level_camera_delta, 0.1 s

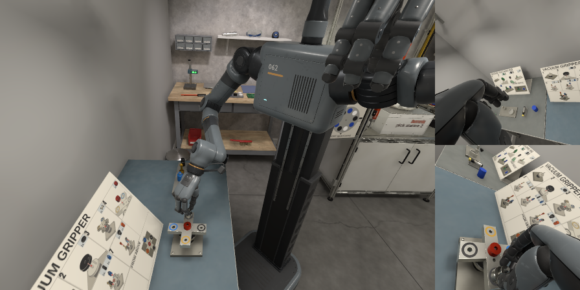R -79 590 528, 1 100 0, -58 1 -81, 9, tips 16 33 124, 25 59 124, 6 58 123, -13 42 57. L 178 40 265, 0 100 0, 74 0 67, 96, tips 17 13 122, 29 -106 123, 6 -107 125, -18 -107 121. Base. Camera 700, 2 51 86, 100 -4 0

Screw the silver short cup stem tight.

R499500497500559501491t504515496i499493497m500497499r500500500 L500501498500500500500 B500500500
